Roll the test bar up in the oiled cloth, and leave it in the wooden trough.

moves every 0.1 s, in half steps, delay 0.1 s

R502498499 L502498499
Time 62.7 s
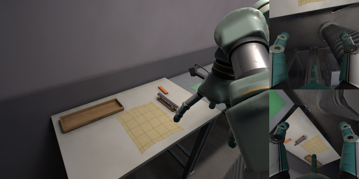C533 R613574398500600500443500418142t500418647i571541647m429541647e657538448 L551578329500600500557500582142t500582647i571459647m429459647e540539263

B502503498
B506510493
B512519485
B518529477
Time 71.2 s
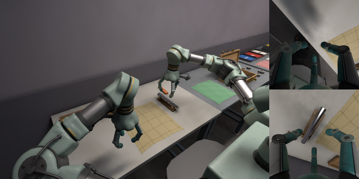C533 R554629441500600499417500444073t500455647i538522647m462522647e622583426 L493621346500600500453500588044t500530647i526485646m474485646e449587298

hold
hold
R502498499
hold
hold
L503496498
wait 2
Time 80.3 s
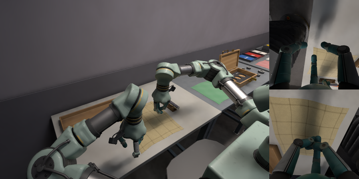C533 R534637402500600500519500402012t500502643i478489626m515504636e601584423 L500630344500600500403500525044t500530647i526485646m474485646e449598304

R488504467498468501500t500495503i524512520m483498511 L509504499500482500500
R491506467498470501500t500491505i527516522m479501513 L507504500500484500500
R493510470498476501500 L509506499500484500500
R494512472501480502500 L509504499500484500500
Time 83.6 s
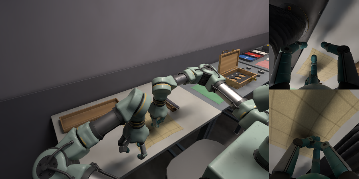C533 R530646387501600500553499415006t500498645i481491630m509506640e591589420 L503633343500600500400500496044t500530647i526485646m474485646e450602307

Rt500514492i506502506m504486493
Rt500494504i524514520m481499511
hold
hold
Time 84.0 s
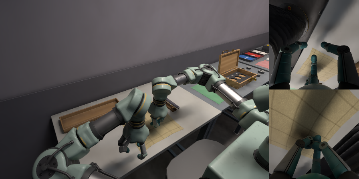C533 R530646387500600500553499415006t500500645i483489631m512505639e591589420 L503633343500600500400500496044t500530647i526485646m474485646e450602307

hold
hold
hold
hold
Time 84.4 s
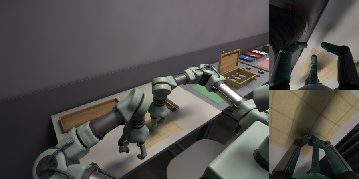C533 R530646387501600500553499415002t500493649i489495637m498507647e591589420 L503633343500600500400500496044t500530647i526485646m474485646e450602307

hold
Rt500508496i510503507m505491496
Rt500511493i506501504m510489492
Rt500511494
Rt500513493i504500503m512488491
Rt500521487i495495495m521483481
Rt500519488i497496497m519483483
Rt500516491i501498501m514485488
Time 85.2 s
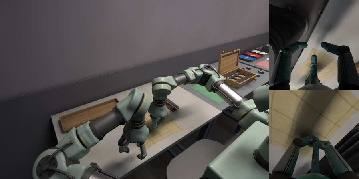C533 R530646387500600500553499415002t500496647i486495634m502507645e591589420 L503633343500600500400500496044t500530647i526485646m474485646e450602307

Rt500516490i501498500m513484487
Ri502498501m512484488
Rt500499500i519508512m493495502
hold
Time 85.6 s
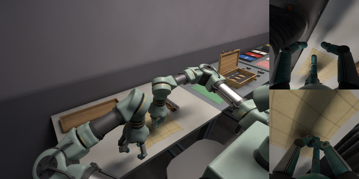C533 R530646387500600500553499415002t500496647i486493635m504507644e591589420 L503633343500600500400500496044t500530647i526485646m474485646e450602307

hold
Rt500502499
hold
hold
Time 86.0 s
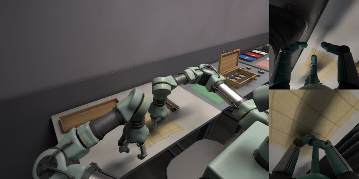C533 R530646387501600500553499415001t500494649i489496637m498507647e591589420 L503633343500600500400500496044t500530647i526485646m474485646e450602307

Rt500505497i512504508m502493498
Rt500517489i499497499m517485486
Rt500519488i497496497m519483484
Rt500521487i495494495m521482481
Rt500524483i491492491m524479476
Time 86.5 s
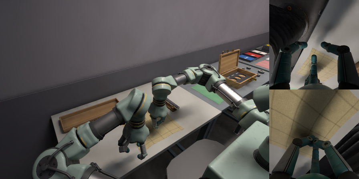C533 R530646387501600500553499415001t500495647i487495635m501507645e591589420 L503633343500600500400500496044t500530647i526485646m474485646e450602307

Rt500522485i494494494m520480479
Rt500516490i502499502m510484489
Rt500510494i509504509m503492497
R503494500501502502500t500502498i516508513m496496501
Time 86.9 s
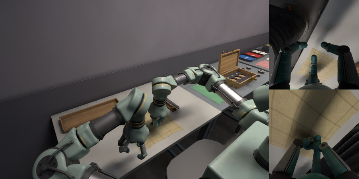C533 R530646387501600500553499415010t500502644i479489628m514504637e591589420 L503633343500600500400500496044t500530647i526485646m474485646e450602307

R504490505501504502500t500483503i535520518m477507508
R504482509500508500500t500463504i550530518m457518510
R505478514500510500500t500460502i551531515m457519507
R506474515500512500500t500477500m469514502
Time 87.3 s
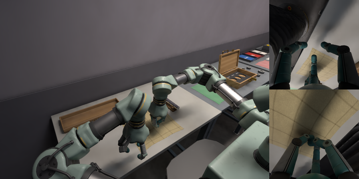C533 R530645388500600500552500414004t500485647i499499639m495512645e592588420 L503633343500600500400500496044t500530647i526485646m474485646e450602307

R508472514500514500500t500487499i518510500m482504500
R509472519500516500500t500492500
R510472520500518500500t500495499
R510474525500518500500
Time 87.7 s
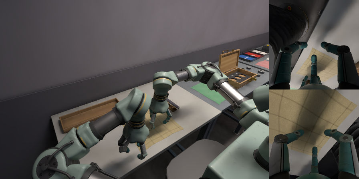C533 R530641391500600500545500411068t500458647i536521646m464523647e594585421 L503633343500600500400500496044t500530647i526485646m474485646e450602307

R510478527500518500500
R511484532500522500500
R512488533500528500500
R513492535500532500500
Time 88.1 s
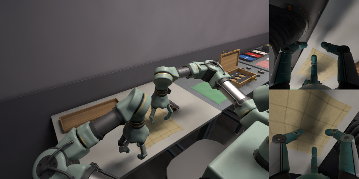C533 R532638395500600500535500406070t500456647i537521646m463522647e597583421 L503633343500600500400500496044t500530647i526485646m474485646e450602307

R516492535500534500500
R520492538500536500500
R522492541500536500500
R523492542501536502500
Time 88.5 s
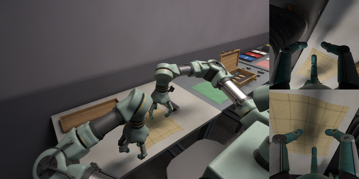C533 R534637402500600499516499401070t500456647i537521646m463522647e601584422 L503633343500600500400500496044t500530647i526485646m474485646e450602307

R523490545501538502500e526510508
R523488545500538500500
R525490544500540500500
R527492544500540500500
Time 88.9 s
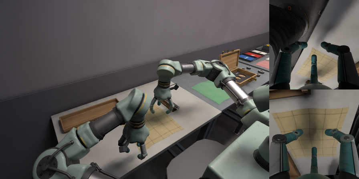C533 R537635409500600500494500400070t500456647i537521646m463522647e606585424 L503633343500600500400500496044t500530647i526485646m474485646e450602307

R529494546500540500500
R529496546500540500500
R529496546502540499500
R529496546502540499500
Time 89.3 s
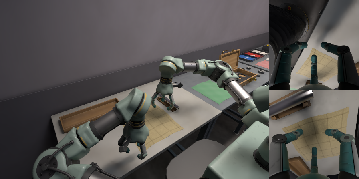C533 R541635417500600499471499404070t500456647i537521646m463522647e611585425 L503633343500600500400500496044t500530647i526485646m474485646e450602307

R529496546500538500500
R530496545500538500500
R530496545500538500500
R530496545500538500500
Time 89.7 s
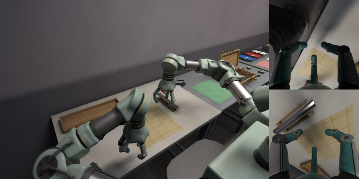C533 R546634425500600499450499413070t500456647i537521646m463522647e616586426 L503633343500600500400500496044t500530647i526485646m474485646e450602307

R527496544500538500500
R525498541502536499500
R523502538502532499500
R521508536503528500500
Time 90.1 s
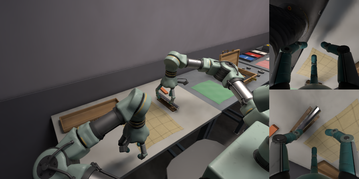C533 R550634433500600499432499427070t500456647i537521646m463522647e620586426 L503633343500600500400500496044t500530647i526485646m474485646e450602307

R521516536501524502500
R521522532500522500500
R516528525500522500500
R511530515500518500500
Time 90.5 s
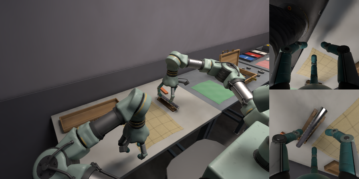C533 R554637440500600500421500439070t500456647i537521646m463522647e623589427 L503633343500600500400500496044t500530647i526485646m474485646e450602307

R505528506
R501526502
R500526497500502500500
R500526497
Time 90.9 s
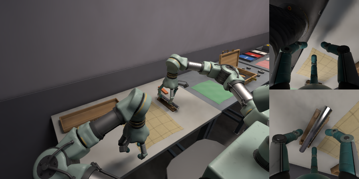C533 R555643442500600500417500444070t500456647i537521646m463522647e623593428 L503633343500600500400500496044t500530647i526485646m474485646e450602307

R500524497
R500524497
R502522496
R502514496
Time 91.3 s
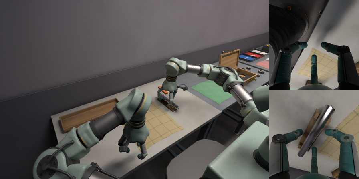C533 R555647441500600500417500445070t500456647i537521646m463522647e624595428 L503633343500600500400500496044t500530647i526485646m474485646e450602307

hold
R502502499
hold
R502498499
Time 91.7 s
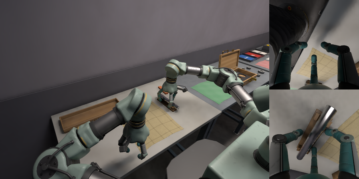C533 R555649441500600500417500445070t500456647i537521646m463522647e624596428 L503633343500600500400500496044t500530647i526485646m474485646e450602307

hold
Rt500506500i495497500m505496500
Rt500512500i490494500m510493500
Rt500512500i490494500m511494500
Rt500512500i490494500m511494500
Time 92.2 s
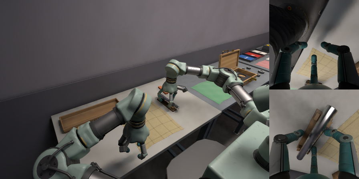C533 R555649441500600500417500445061t500462647i533519646m467519647e624596428 L503633343500600500400500496044t500530647i526485646m474485646e450602307

Rt500512500i490494500m511494500
Rt500512500i490494500m511494500
Rt500502499i498499499m503498498
Rt500509495i490494494m511493493
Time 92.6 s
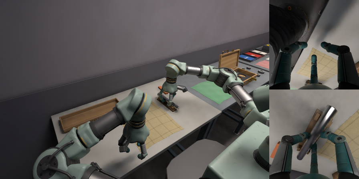C533 R555649441500600500417500445032t500475647i521512647m480512647e624596428 L503633343500600500400500496044t500530647i526485646m474485646e450602307

Rt500520488i477486484m524485483
Rt500530482i467481475m533480474
Rt500529483i474483479m527482478
Rt500531482i482483486m518482485
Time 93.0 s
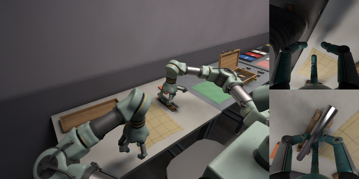C533 R555650441500600499417500445014t500477645i507509639m495510640e624597428 L503633343500600500400500496044t500530647i526485646m474485646e450602307

Ri484484487m517482486
R500492497i484483487
Rt500532482m517481484
hold
